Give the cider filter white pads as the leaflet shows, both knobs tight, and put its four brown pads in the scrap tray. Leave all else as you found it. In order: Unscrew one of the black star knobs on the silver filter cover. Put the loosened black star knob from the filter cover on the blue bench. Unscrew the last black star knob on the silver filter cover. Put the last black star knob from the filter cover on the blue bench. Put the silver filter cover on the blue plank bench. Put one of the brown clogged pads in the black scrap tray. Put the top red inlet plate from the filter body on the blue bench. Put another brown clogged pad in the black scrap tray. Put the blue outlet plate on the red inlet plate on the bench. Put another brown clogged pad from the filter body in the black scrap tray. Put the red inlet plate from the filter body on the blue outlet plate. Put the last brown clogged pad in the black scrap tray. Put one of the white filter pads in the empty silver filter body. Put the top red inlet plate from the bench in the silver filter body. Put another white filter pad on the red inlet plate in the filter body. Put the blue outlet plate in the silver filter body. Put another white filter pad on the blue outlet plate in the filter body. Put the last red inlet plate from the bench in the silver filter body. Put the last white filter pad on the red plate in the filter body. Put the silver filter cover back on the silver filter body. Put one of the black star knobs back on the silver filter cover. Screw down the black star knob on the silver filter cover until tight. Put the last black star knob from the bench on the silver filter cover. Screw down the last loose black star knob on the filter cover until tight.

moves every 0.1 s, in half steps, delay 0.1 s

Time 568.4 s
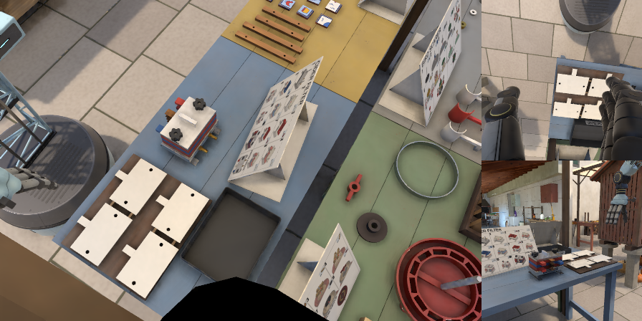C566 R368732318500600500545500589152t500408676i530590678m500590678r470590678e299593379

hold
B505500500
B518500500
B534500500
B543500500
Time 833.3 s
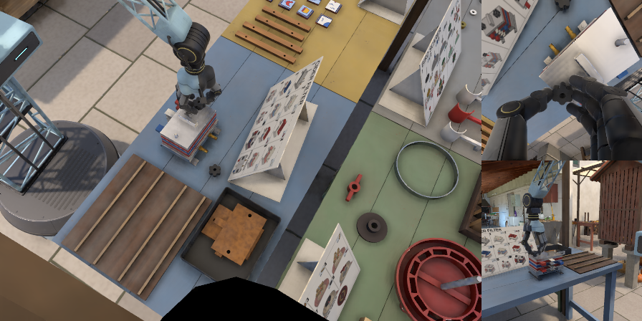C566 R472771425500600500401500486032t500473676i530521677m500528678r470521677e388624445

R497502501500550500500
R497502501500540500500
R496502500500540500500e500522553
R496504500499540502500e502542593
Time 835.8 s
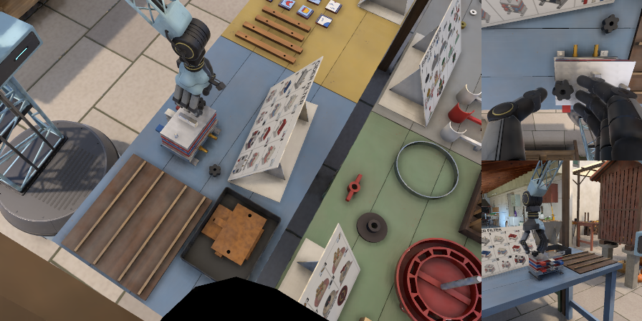C566 R471769426500600500459500409052t500461676i530536678m500536678r470536678e386625452

R498498499500398500500
R497500501500396500500
R498500499500394500500
R499500497502394501500
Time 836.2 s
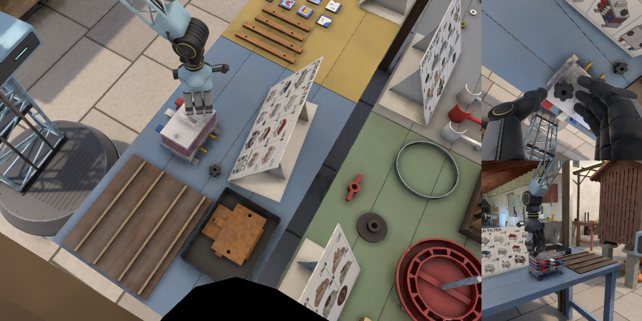C566 R470769426500600499531500405052t500461676i530536678m500536678r470536678e386622442

R498500499502394501500
R498500499502394501500
R498500499500392500500e499494453
R499498497500392500500
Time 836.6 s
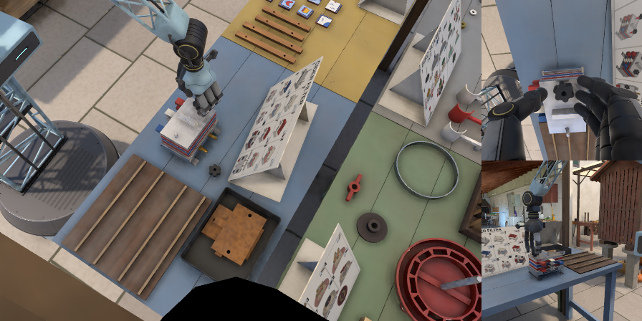C566 R470769425500600500588500452052t500461676i530536678m500536678r470536678e386620431

R501498498500392500500
R501500498502394501500
R499500497502394501500
R499500497502394501500
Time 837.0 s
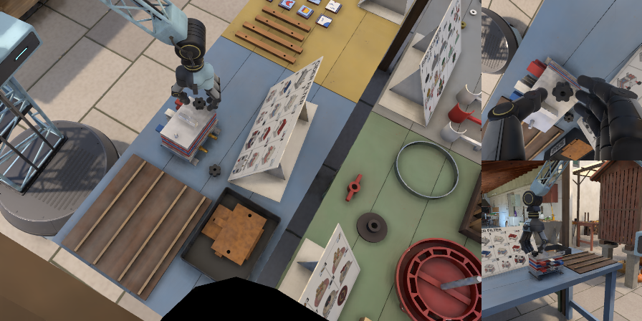C566 R470769425500600500597500526052t500461676i530536678m500536678r470536678e386620421

R501500498500392500500
R501502498500392500500
R501506498500392500500
R501508498502394501500
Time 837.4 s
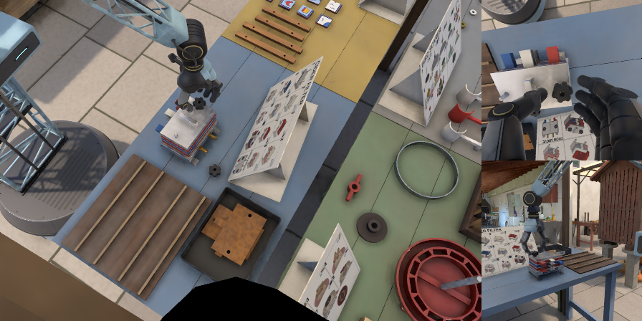C566 R470769425500600499552501585052t500461676i530536678m500536678r470536678e386622410

R501510498502394501500
R500510500500406500500
R500506500501444498500
R499502502500480500500
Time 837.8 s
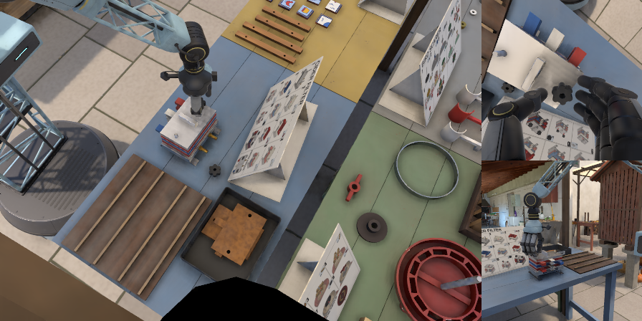C566 R471771424500600500495500600052t500461676i530536678m500536678r470536678e387624402

R500500500500498500500
hold
Rm500499500r500499500
Rt500504500i500496500m500495500r500496500
R500502500t500508500i500493500m500492500r500492500
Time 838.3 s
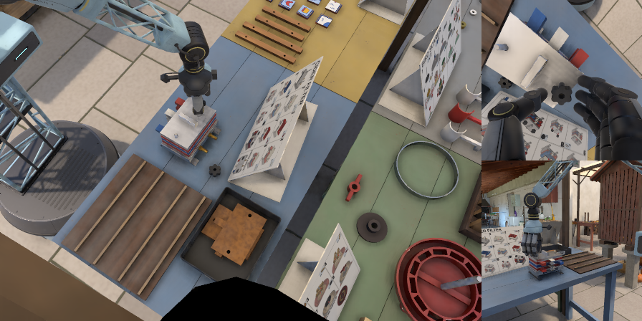C566 R471771425500600500492500600052t500461676i530536678m500536678r470536678e387625401

R500504500t500511500i500490500m500489500r500490500
R500504500500502500500t500511500i500490500m500495500r500495500
R498502499500530500500t500505500i500496500m500494500r500495500
R498500499500570500500t500501500m500498500r500499500
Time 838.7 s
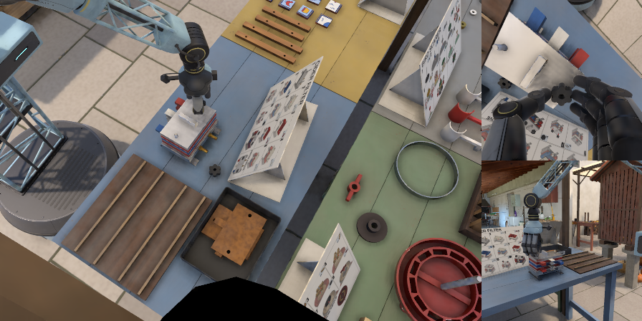C566 R471772425500600500494500600034t500470676i530526678m500528678r470527678e388625402

R497500501500598500500t500508497i500498499m500493498r500496499
R497500501500608500500t500516495i500494498m500490497r500493498
R497500501500608500500t500519493i500492497m500488496r500491497
R499500502500608500500t500517494i500494498
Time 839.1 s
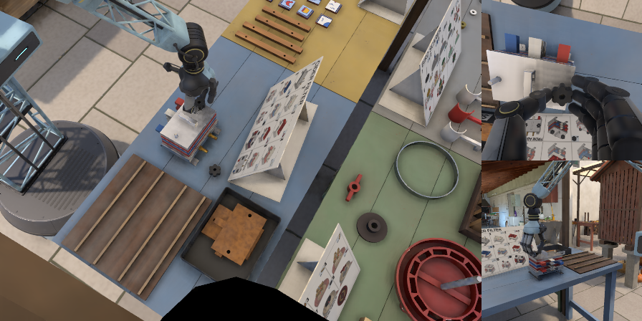C566 R470772424500600500558500582032t500473675i530523677m500528679r470522677e387623412

R498500504500608500500t500515495i500496499m500485496
R500498504500608500500t500513496r500499500e500494564
R501498503499608502500t500512497i500500501
R501498503499608502500t500510497m500487497r500501501
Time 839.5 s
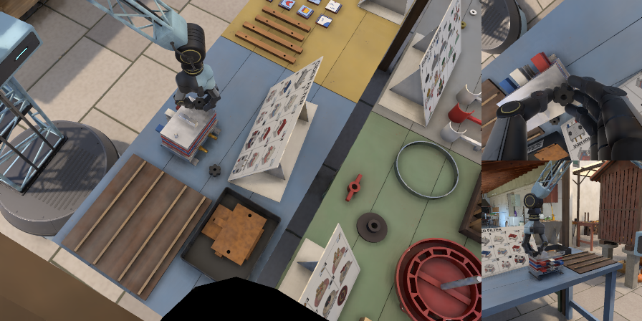C566 R470772425500600500598500519031t500475675i530518675m500529679r470517675e387622423

R501500503500608500500t500509497i500502501m500488497
R501500503498606499500t500508498i500502501m500489498r500502501
R501500503499606502500t500506498i500502501m500490498r500502501
R500500500499608502500t500505498i500502501r500502501
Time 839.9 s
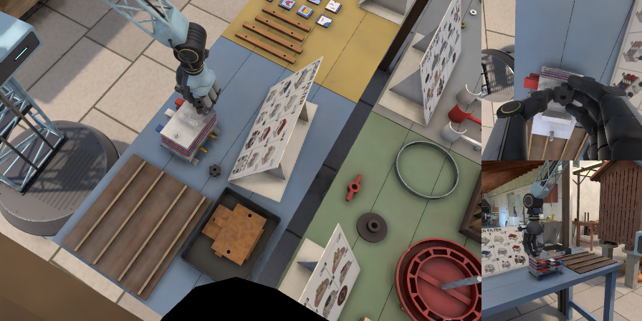C566 R470772426500600500585500447032t500474676i530519676m500530679r470519676e388622434

R500500500500608500500m500490498r500502501
R498500499500608500500t500504498i500502500
R498500499500608500500t500504499m500491498
R498500499500608500500m500490498r500501500
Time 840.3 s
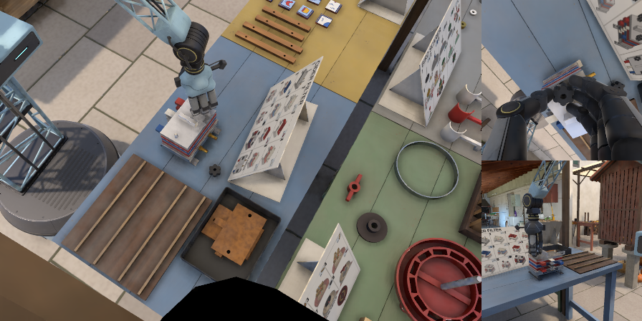C566 R471772426500600501525501403032t500474675i530521677m500529679r470521677e388624444

R498500499499606502500t500506499m500489497
R498500499499604502500t500507498i500499500r500500499
R497500501499604502500t500508498m500489497r500499500
R497500501500604500500
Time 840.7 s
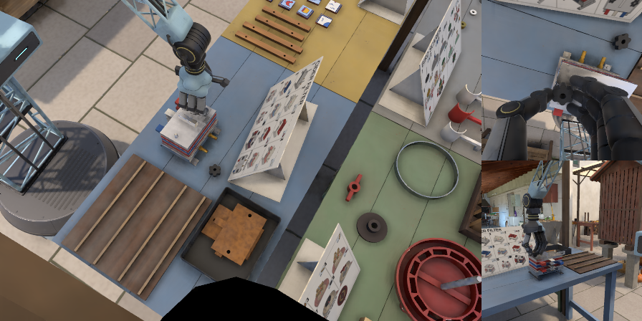C566 R471772425500600500452500412032t500473676i530522677m500528679r470521677e388628455

R497502501500604500500
R496500500500602500500t500507498m500490498
R496500500499600502500e500528553
R497502501499598502500t500506498m500491498r500501500
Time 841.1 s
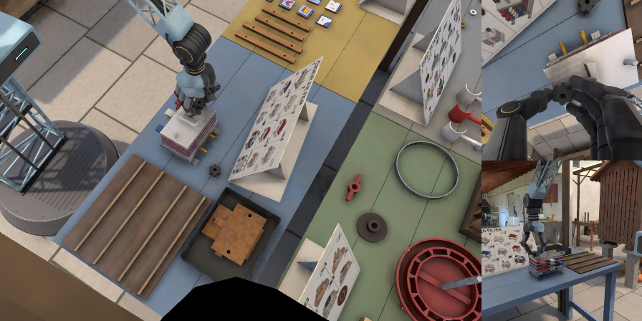C566 R472772425501600501406501466032t500473676i530521677m500528679r470520677e388632464

R497502501499598502500i500501500
R496502500500598500500t500505498
R496502500500578500500
R497502501500542500500t500506498
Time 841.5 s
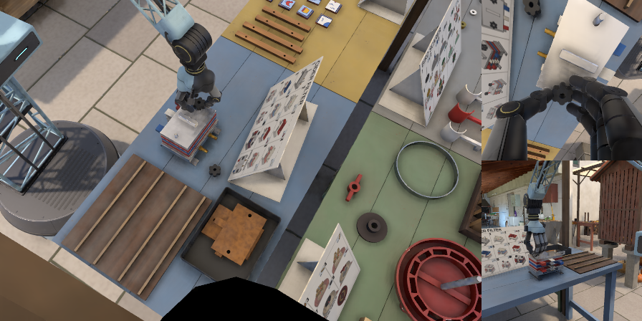C566 R471772425501600500406501533032t500472676i530522677m500527679r470521677e388637473

Rt500508498i500499500m500491497r500499500
Rt500510498
Rt500510497i500498500m500490497
R497500501t500507498i500499500m500493498
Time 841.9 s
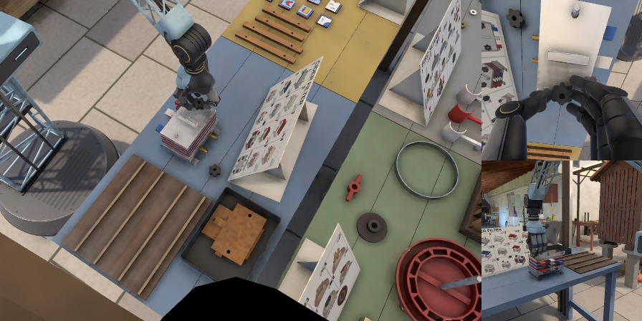C566 R471772425501600500410501543031t500472676i530521677m500527679r470521677e388638473

Rt500502499i500501500m500497499
R497498503t500499500m500500501r500501500
R497494503t500499500i500502500m500501500r500502500
R497490501500492500500t500499500i500502500
R500488500500460500500i500502500m500501499r500502500
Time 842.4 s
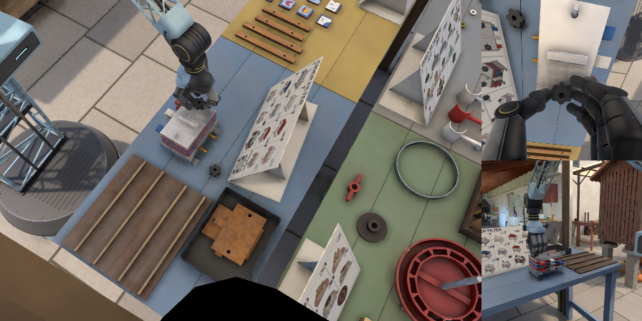C566 R471771425501600500409501542035t500469676i530522677m500528679r470522677e387637473

R500488500500426500500t500498499i500504500m500503499r500504500
R499490502499404502500t500494499i500508500m500506499r500509500e497472463
R498494499500400500500t500489500i500512501m500509500r500513501e498474462
R499498502500400500500t500491500m500507500
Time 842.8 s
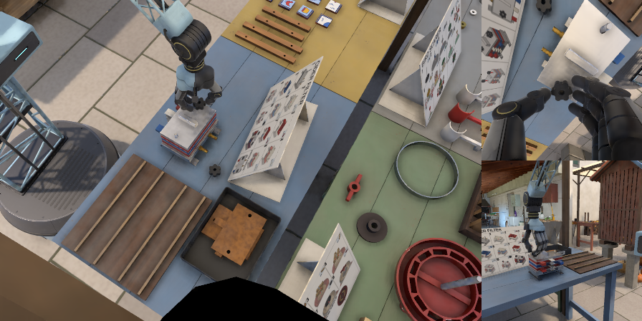C566 R471769426500600500401500484046t500465676i530529677m500533678r470529677e387632466

R498500499500400500500t500496500i500507501m500504500
R500498500500398500500r500503500
R498500499502398501500t500501500m500499500
R500498500500398500500
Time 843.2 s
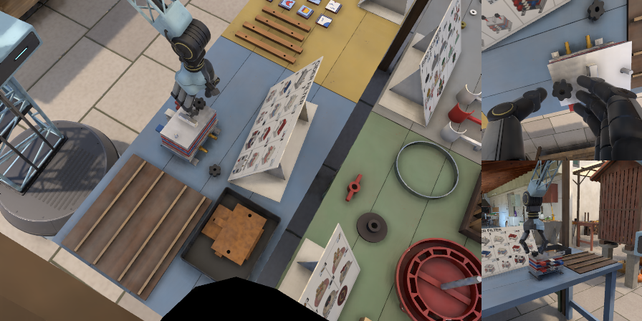C566 R471769426500600500436500423054t500460676i530536678m500537678r470536678e387627457

R498500499500398500500t500501500
R497498501500396500500
R498500499502396501500
R498500499502396501500
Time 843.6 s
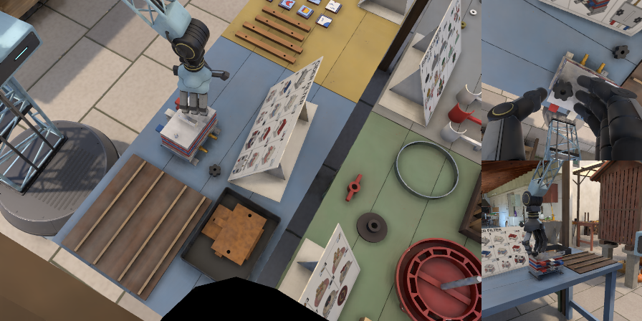C566 R470769426500600500504500400052t500461676i530536678m500536678r470536678e386623447

R500500500500396500500
R497498501500394500500
R498500499502392501500
R499500497502392501500
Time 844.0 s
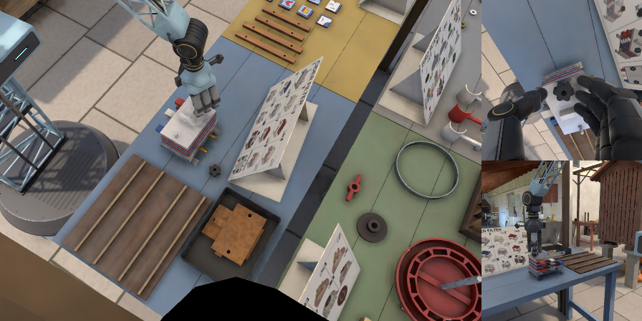C566 R470769426500600500571500430052t500461676i530536678m500536678r470536678e386621436

R499500497500394500500
R498498499500394500500
R498498499502394501500
R502500496502392501500
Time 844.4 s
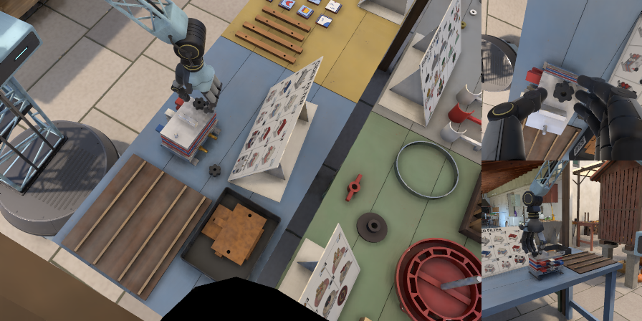C566 R470769425500600499600500497052t500461676i530536678m500536678r470536678e386620426

R501500498502392501500e500502452
R500500500500394500500
R498500499500394500500
R499504497500392500500
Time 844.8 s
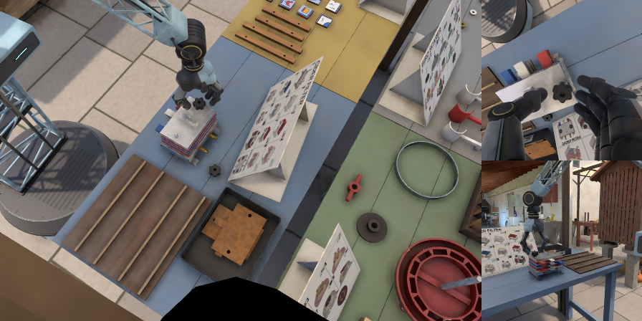C566 R470769425500600499574501567052t500461676i530536678m500536678r470536678e386621416

R502508496502392501500
R503510499502394501500
R503510499500396500500
R500508500501424498500
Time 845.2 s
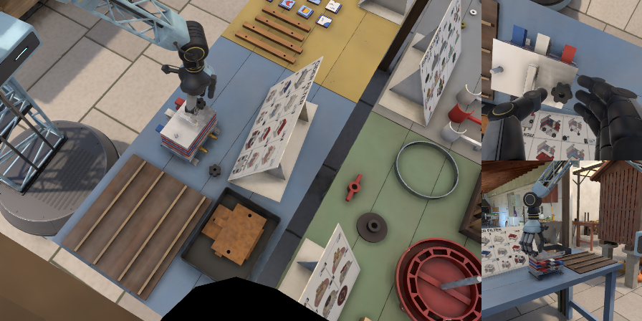C566 R471771425500600500508500600052t500461676i530536678m500536678r470536678e387624405

R500502500501462498500
hold
hold
hold
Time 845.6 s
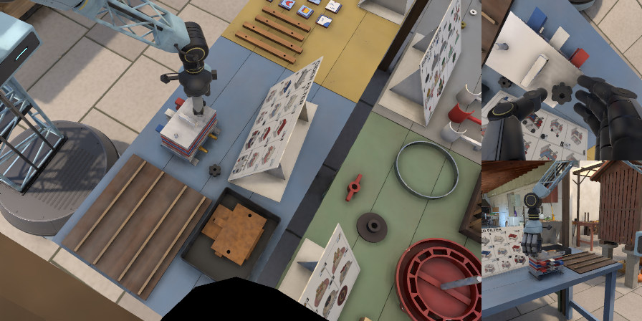C566 R471771425501600500491500600052t500461676i530536678m500536678r470536678e387625402

R498502499t500502500i500498500m500497500r500498500
Rt500506500i500494500m500494500r500494500
R500504500t500509500i500491500m500490500r500491500
R500502500500508500500t500511500i500489500m500489500r500489500
R500502500500542500500t500505500i500495500m500494500r500495500
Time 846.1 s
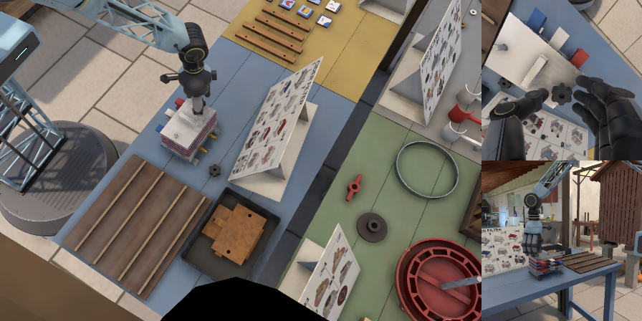C566 R471772425501600500492500600040t500466676i530530678m500529678r470530678e387625403

R497500501500582500500t500505500i500495500m500499500r500495500
R498500499500604500500t500505499m500496499r500499500
R497500501500608500500t500512496i500494498m500491497r500495498
R497500501500608500500t500519493i500492497m500487496r500492497
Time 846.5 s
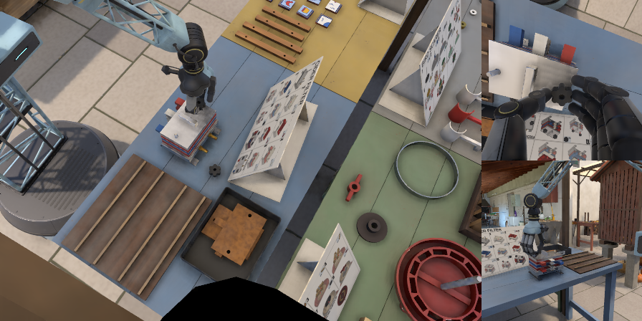C566 R471772425500600500538500593035t500470676i530524678m500528679r470525678e387623409

R499500502499608502500t500517494
R499500502499608502500t500515495m500486496r500495499
R499500502500608500500t500513496i500498500m500485496
R499498502500606500500t500511497i500500501r500500501
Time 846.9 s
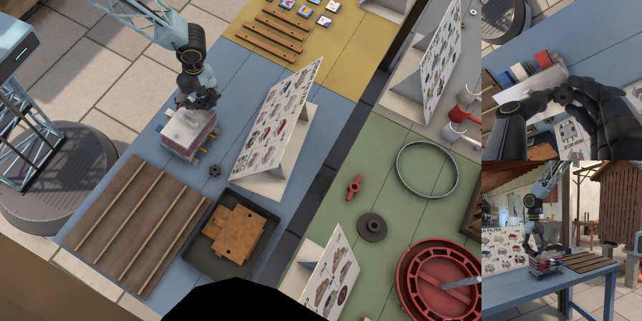C566 R470772425500600500595500532032t500474675i530517675m500529679r470517675e387622422

R499498502500606500500t500510497m500488497r500501501
R501500503499608502500t500508498i500502501r500502501
R499500502499608502500t500507498m500489498
R500500500499608502500t500505499i500502501m500489498r500502501
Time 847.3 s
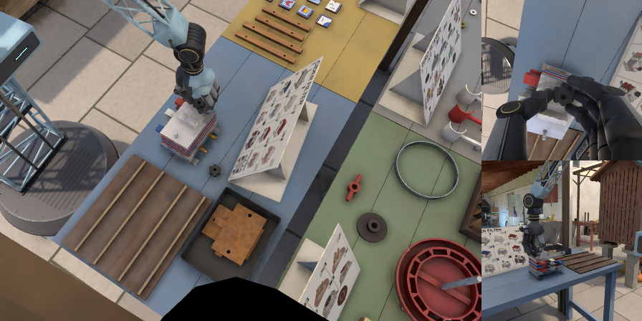C566 R470772425500600500591500458032t500474675i530518676m500529679r470518676e388622433

R500500500500608500500t500504499i500502501m500490498r500503501
R500500500500608500500i500502501e501510562
R498500499500608500500t500503499i500502500m500491498
R498500499499606502500i500502500r500502500
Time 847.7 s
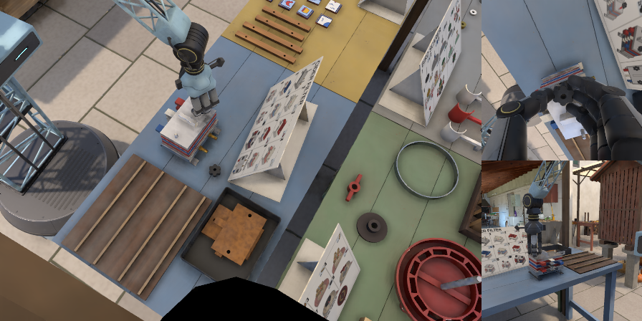C566 R471772426500600501537501407032t500474676i530520677m500529679r470521677e388624444

R498502499499606502500t500502499
R497502501499606502500m500491498
R497500501500606500500t500504499m500490498
R497500501500604500500t500507498i500499499m500489497r500498499
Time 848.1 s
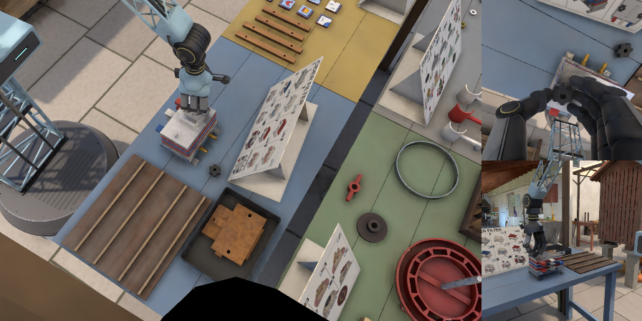C566 R471772425500600501473500404032t500473676i530521677m500528679r470522677e388627452

R497502501500602500500t500508498
R497502501499602502500
R497500501499602502500i500499500m500489497
R497502501499600502500
